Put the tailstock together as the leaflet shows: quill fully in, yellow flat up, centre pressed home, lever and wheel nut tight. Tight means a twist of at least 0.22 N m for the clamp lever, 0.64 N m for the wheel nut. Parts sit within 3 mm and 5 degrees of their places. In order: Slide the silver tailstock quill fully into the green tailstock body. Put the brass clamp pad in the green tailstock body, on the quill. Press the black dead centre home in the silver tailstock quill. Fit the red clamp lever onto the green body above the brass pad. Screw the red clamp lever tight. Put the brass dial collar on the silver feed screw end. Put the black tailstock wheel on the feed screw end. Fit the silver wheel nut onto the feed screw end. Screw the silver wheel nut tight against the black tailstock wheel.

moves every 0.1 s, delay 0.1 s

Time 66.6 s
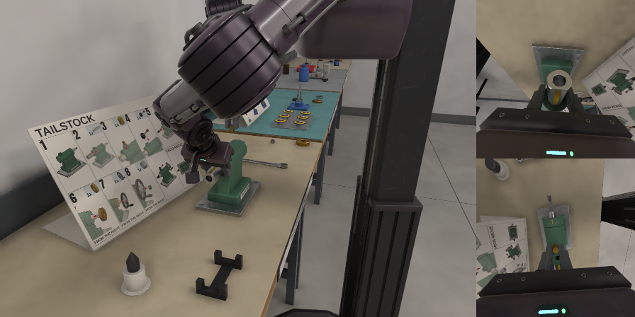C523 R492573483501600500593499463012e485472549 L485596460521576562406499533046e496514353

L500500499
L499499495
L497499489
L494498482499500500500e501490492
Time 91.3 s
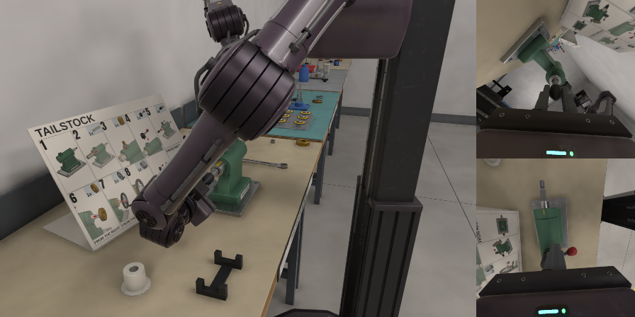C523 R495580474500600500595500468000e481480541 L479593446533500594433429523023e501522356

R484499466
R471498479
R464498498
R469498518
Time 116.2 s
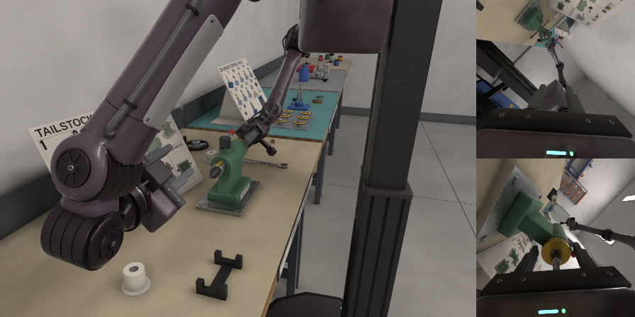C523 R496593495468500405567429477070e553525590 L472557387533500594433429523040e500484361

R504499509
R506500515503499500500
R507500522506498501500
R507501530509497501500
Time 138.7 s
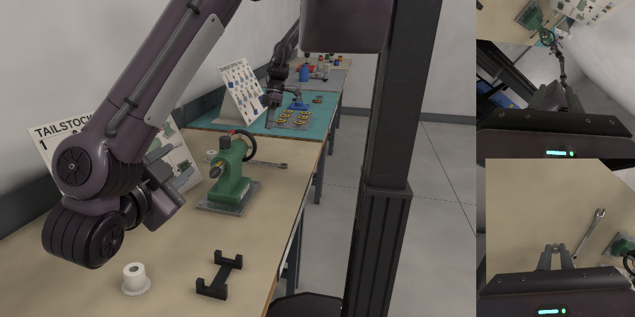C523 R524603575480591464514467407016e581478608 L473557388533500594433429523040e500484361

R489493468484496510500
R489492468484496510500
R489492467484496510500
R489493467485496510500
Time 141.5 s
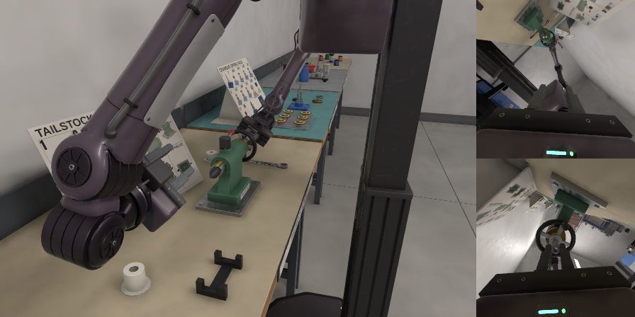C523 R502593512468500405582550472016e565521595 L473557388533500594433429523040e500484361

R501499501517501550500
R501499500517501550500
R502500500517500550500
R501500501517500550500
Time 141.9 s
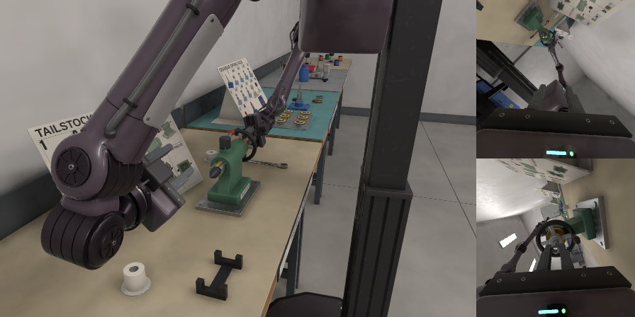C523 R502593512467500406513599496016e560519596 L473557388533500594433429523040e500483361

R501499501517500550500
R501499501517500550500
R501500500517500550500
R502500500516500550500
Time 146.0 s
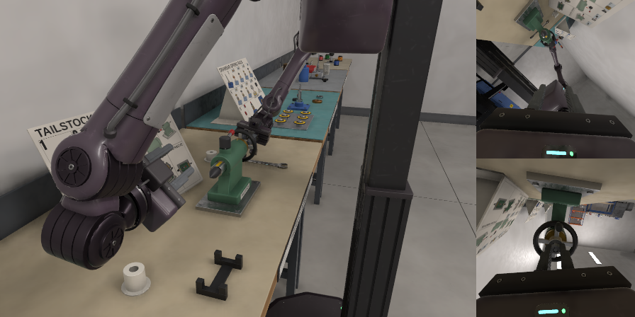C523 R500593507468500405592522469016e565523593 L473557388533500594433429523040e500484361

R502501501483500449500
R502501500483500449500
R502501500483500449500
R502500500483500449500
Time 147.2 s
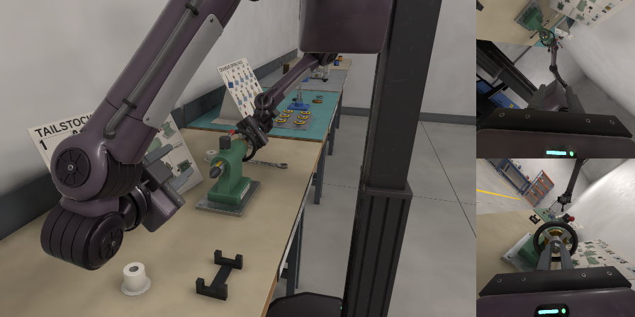C523 R500593507468501405441422520016e575532584 L472557388533500594433429523040e500483361

R502498500488500466500
R502498500493500481500
hold
R501498500499500500500
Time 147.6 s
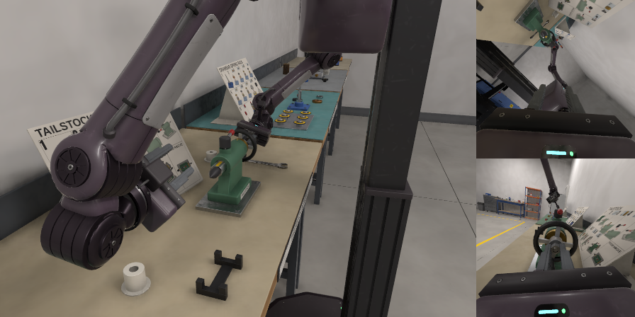C523 R500593507468501405408475531016e576534581 L472557388533500594433429523040e500483361

hold
hold
R501498500500500501515
R501498500500500501512
hold
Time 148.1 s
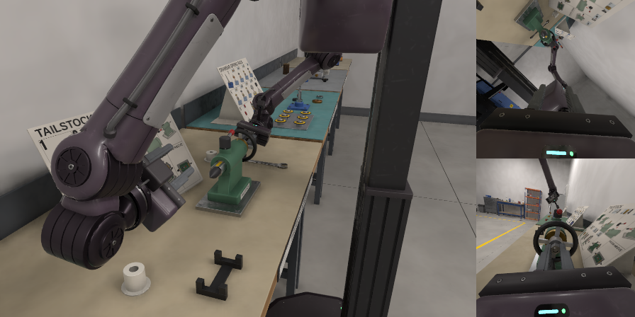C523 R500593507468501405408476531016e576534581 L473557388533500594433429523040e500483361

hold
R502500501500500503500
R501500501504500514500
R500500502509500528500
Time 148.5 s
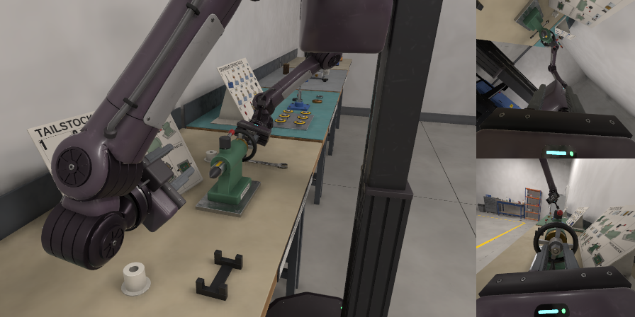C523 R500593506468500405408475531028e576534581 L473557387533500594433429523040e500483361

R501500502514500540500
R502500501516500547500
R501499500517500550500
R501500501517500551500
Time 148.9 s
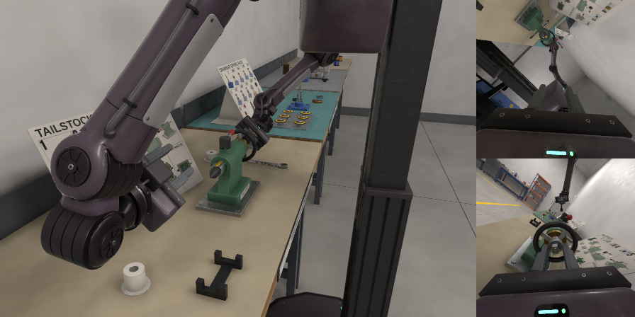C523 R500593506468500405438425521028e574532584 L473557388533500594433429523040e500483361

R502499501517500551500e493491511
R502499501517500550500
R501499501517500550500
R501499500517500551500
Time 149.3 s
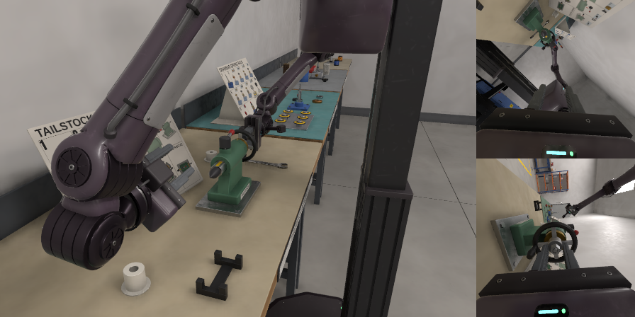C523 R500593507468500405510401497028e571528588 L473557388533500594433429523040e500484361

R501500501517500551500
R501500501517500551500
R501500501517501551500
R502500501517501550500
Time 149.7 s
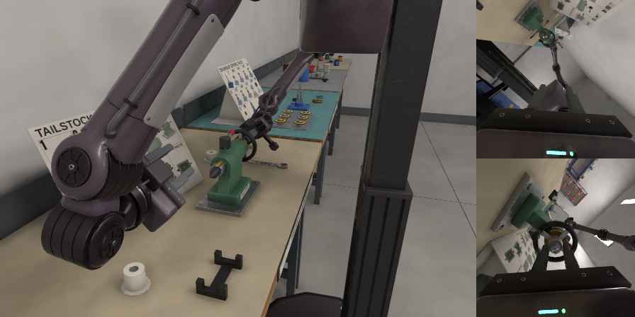C523 R500593507468500405570432477028e568526591 L473557388533500594433429523040e500483361

R502500501517500550500
R501500501517500551500
R501500501518500551500e488494505
R501499501518500550500
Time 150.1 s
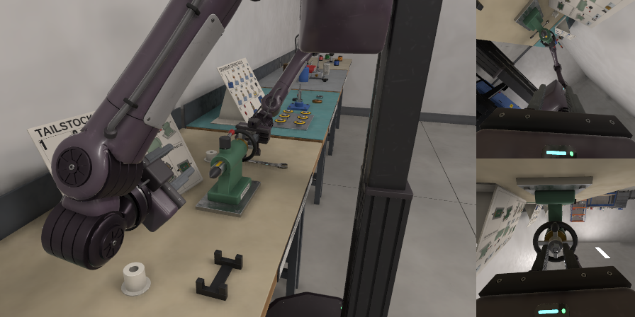C523 R500593507468500405593518468028e565524593 L473557388533500594433429523040e500483361

R501499501517500550500
R502500500517500551500
R502499500517500551500
R501499500517500551500
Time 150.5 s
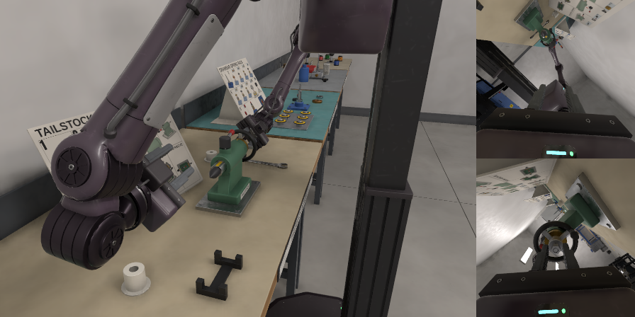C523 R500593507468500405560578480028e561522594 L473557388533500594433429523040e500483361

R501500501517500551500
R501500501517500550500
R501500501517500550500
R501500500517500551500
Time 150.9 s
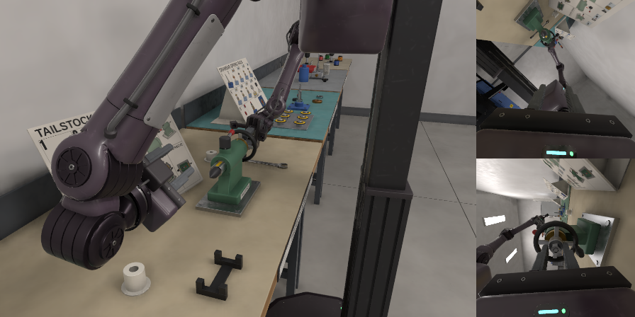C523 R500593507468501405477597508028e557520595 L473557388533500594433429523040e500483360

R501500500517500551500e485499498
R502499500517500551500
R501499501517500551500
R501499501516499549500
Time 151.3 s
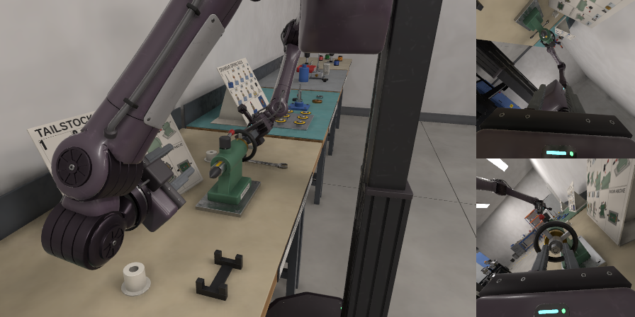C523 R500593506467500406417548529028e551519594 L473557388533500594433429523040e500483360

R502499501514499543500
R502500501512500534500
R501500500507500519500
R501499500502500506500
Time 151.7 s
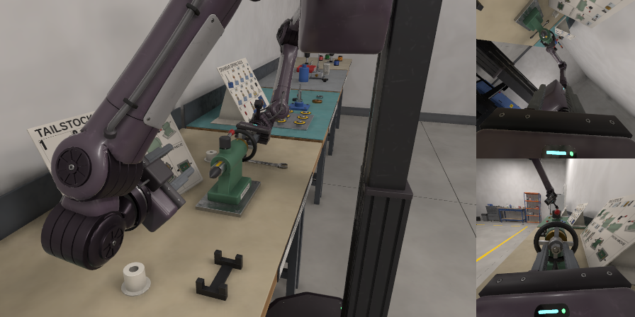C523 R500593507468500405407481532028e547519594 L473557388533500594433429523040e500483360

hold
R501499501499500500472
hold
R502500501500500500500
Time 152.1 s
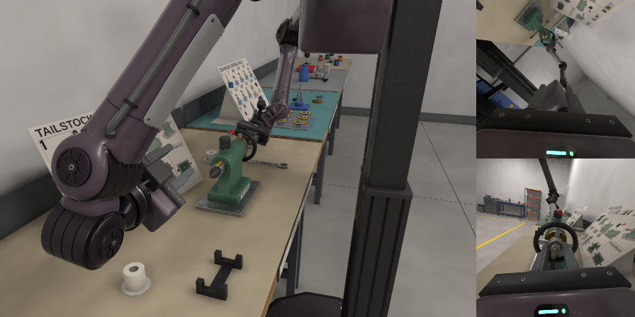C523 R500593507468500405408476531028e547519594 L473557388533500594433429523040e500483360

hold
hold
hold
R501500500499500498500
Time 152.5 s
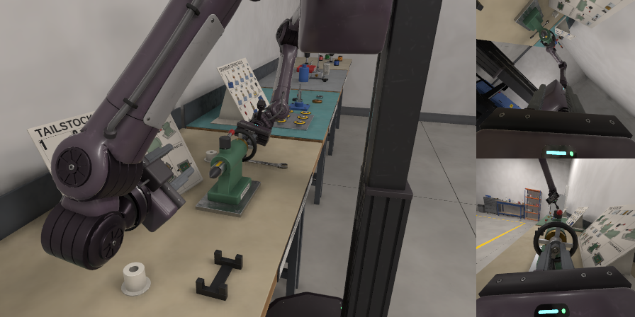C523 R500593507468500405408476531016e547519594 L473557388533500594433429523040e500483360

R501500500495500486500
R501500500491500472500
R501500500487500460500
R501500500484500453500
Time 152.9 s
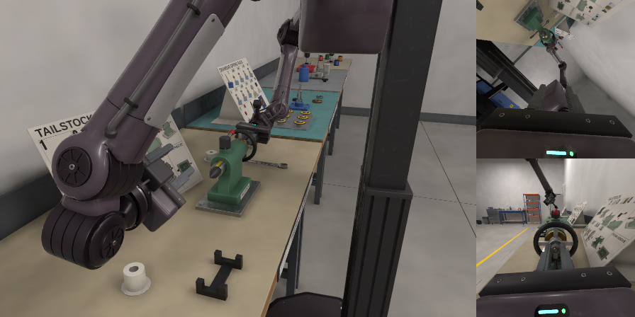C523 R500593507468500405405498532016e548519594 L473557388533500594433429523040e500483360

R501500500483500450500
R501500500483500449500
R501500500483500449500
R501500500483500450500
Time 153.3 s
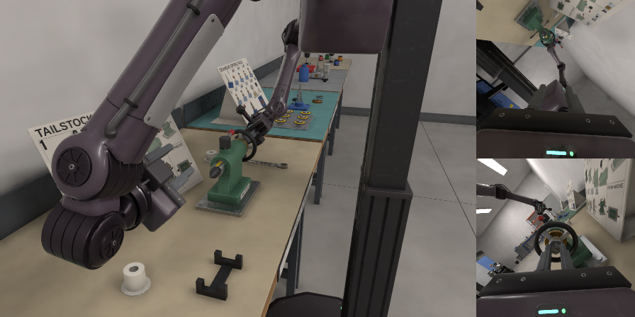C523 R500593507468500405432570523016e553520595 L473557388533500594433429523040e500484361

R501499500483500450500
R501499500483500449500e507502499
R501499500483500449500
R501499500483500450500
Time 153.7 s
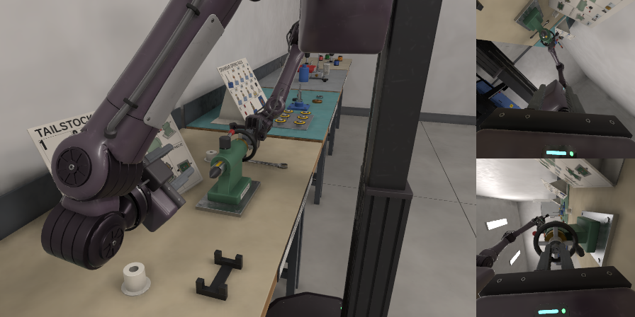C523 R500593507468500405502600499016e558521595 L473557388533500594433429523040e500484361

R501499500483500450500
R501500500483500449500
R501499500483500449500
R501499500483500449500
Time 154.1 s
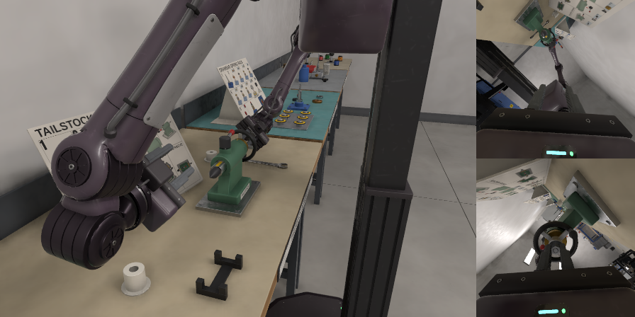C523 R500593507468500405564574478016e562522594 L473557388533500594433429523040e500483361

R501499500483500450500
R501499500483500450500
R501499500483500450500e505504497
R501499500483500450500
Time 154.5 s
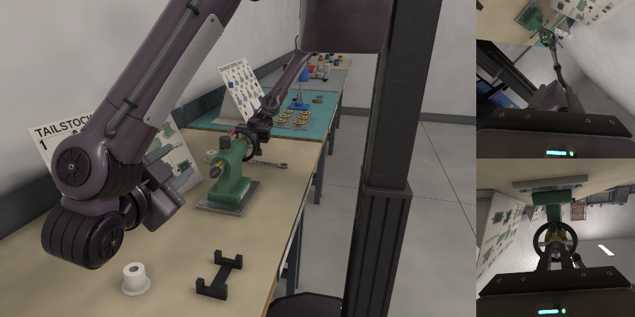C523 R500593506468500405594490468016e566525592 L473557388533500594433429523040e500483361

R501499500483500449500
R501499500483500449500
R501499500483500450500
R501499500483500450500
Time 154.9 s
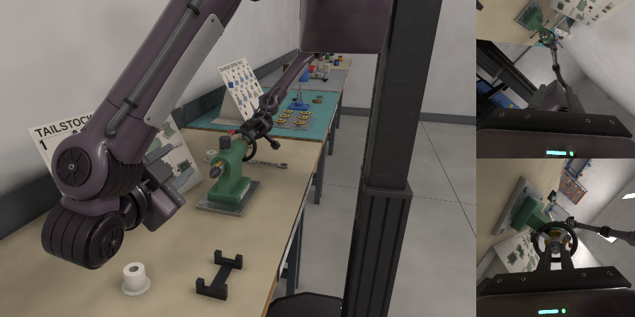C523 R500593506468500405565427478016e570527590 L473557388533500594433429523040e500483361

R501499500483500449500
R501499500482500449500
R501500500483501450500e504507493
R500500501483501450500
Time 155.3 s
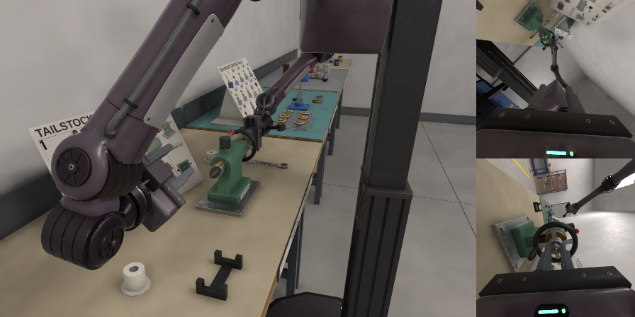C523 R500593506468500405484401505016e573530587 L473557388533500594433429523040e500483361

R500500500483500449500
R500500500483500451500
R500500500485501457500
R501500500489501466500
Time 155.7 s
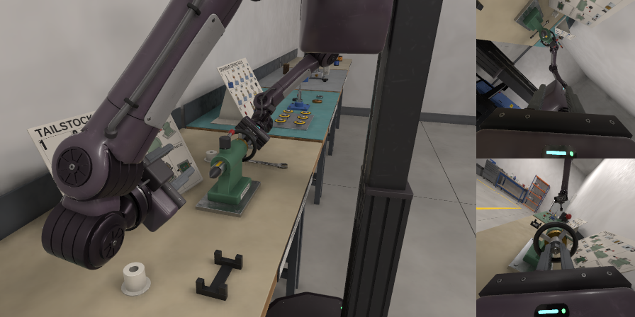C523 R500593506468500405427437524016e575533583 L473557388533500594433429523040e500484361

R501500500494501481500
hold
hold
R501500500500500500515
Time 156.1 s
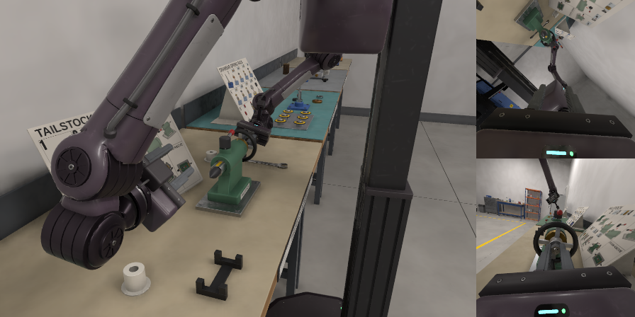C523 R500593506468500405408476531016e576535581 L473557388533500594433429523040e500484361

R501500500500500500512
hold
hold
hold
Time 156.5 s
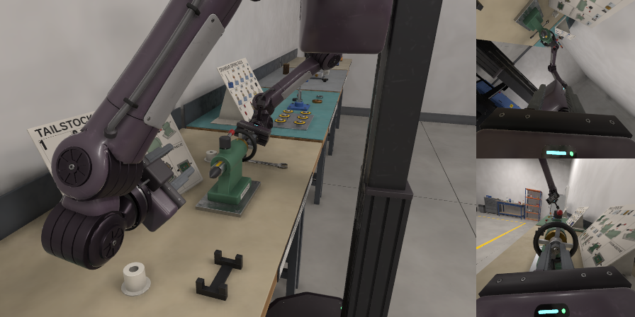C523 R500593506468500405408476531016e576535581 L473557388533500594433429523040e500484361

hold
R501499501501501503500
R501499501504500514500
R501500501509500528500
